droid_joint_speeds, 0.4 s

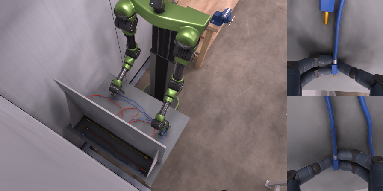R joints -3 -11 86 -12 -111 5, 319 -265 851, 10 -24 -96, 99 5 9, 9, tips 0 -13 128, 12 13 129, -12 13 131. L joints 5 1 74 -23 -105 -14, 408 322 851, 14 22 -97, -97 24 -8, 9, tips 0 13 128, 12 -13 130, -12 -13 131. Torso joints 828. Base. Camera 900 476 2692, -34 -25 -91, -54 84 -3

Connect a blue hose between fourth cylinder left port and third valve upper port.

[0.00, 0.00, 0.02, 0.00, -0.01, 0.00, 1.00, 0.000, 0.014, -0.012, 0.000, -0.008, -0.007, 0.000, -0.008, -0.009, 0.00, -0.01, 0.02, 0.00, -0.01, -0.01, 0.96, 0.000, -0.005, -0.004, 0.000, -0.004, -0.001, 0.000, 0.000, -0.004, -0.001, 0.000, 0.000, 0.000]
